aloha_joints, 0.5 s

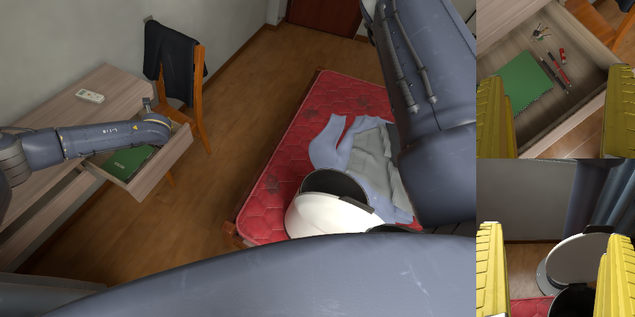R joints 97 19 120 104 -19 123 -95, 183 -490 440, -60 76 -23, 79 62 -1, 110. L joints 69 24 -105 85 44 -84 -57, 741 171 184, 70 23 -67, 24 -97 -9, 110. Camera 88 -18 848, 53 -14 -84, -26 -97 0
[1.209, 0.417, -1.836, 1.481, 0.776, -1.472, -0.986, 1.00, 1.692, 0.331, 2.096, 1.817, -0.325, 2.140, -1.658, 1.00]

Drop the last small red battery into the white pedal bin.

[1.145, 0.401, -1.926, 1.189, 0.474, -1.146, -1.090, 1.00, 1.692, 0.331, 2.096, 1.817, -0.325, 2.140, -1.658, 1.00]
